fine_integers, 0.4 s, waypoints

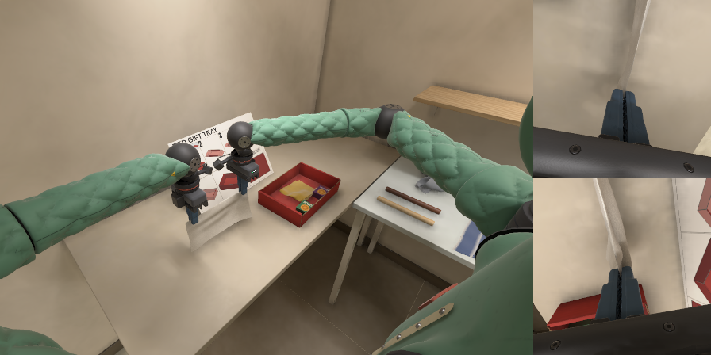R 761 -50 138, 0 0 -100, 98 17 0, 2. L 725 149 139, 0 0 -100, -99 -17 0, 2. Base. Camera 150 325 701, 64 -50 -58, -60 -80 3
76057,-4991,13819,20184,24068,13,232,72528,14914,13871,24025,-20235,-82,189,0,0,0

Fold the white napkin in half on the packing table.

76046,-5994,13940,20170,24056,-18,488,72516,13869,13875,24022,-20222,-70,211,-1,3,2
